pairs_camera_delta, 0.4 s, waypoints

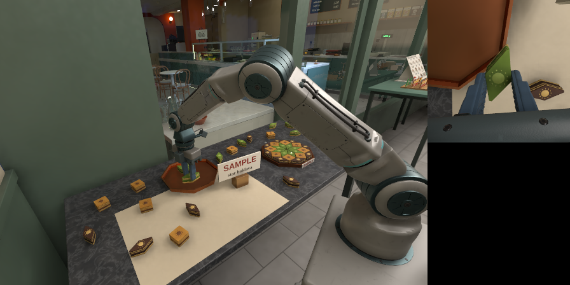R -94 124 803, 7 90 43, 74 25 -63, 30. Base. Camera 1415, -6 -90 -44

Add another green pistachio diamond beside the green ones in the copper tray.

position x=-54 y=-24 z=+80 rotation rx=+1.0 ry=+8.0 rz=+4.6 grip=-3 | base forward=+0 left=+0 turn_left=+0.0
